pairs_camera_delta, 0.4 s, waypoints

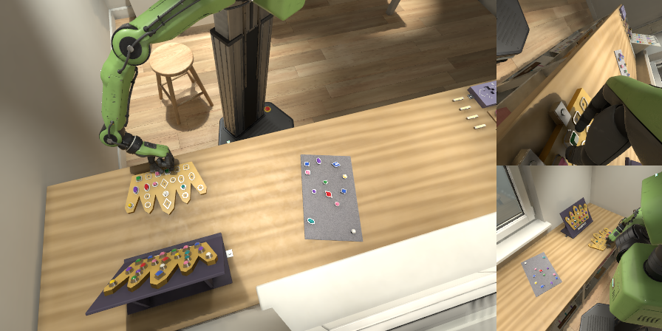R -310 14 930, 15 79 60, 95 -28 14, 11, tips 15 29 124, 15 66 126, 7 44 65, -10 43 58. Base. Camera 882, 0 -42 -91

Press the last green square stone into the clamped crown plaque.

position x=-2 y=-20 z=-16 rotation rx=+4.0 ry=+0.0 rz=-4.6 grip=-1 thumb thumb_x=+0 thumb_y=+0 thumb_z=+0 index index_x=+0 index_y=+0 index_z=+0 middle middle_x=+0 middle_y=+0 middle_z=+5 ring ring_x=+0 ring_y=-2 ring_z=+6 | base forward=+0 left=+0 turn_left=+0.0
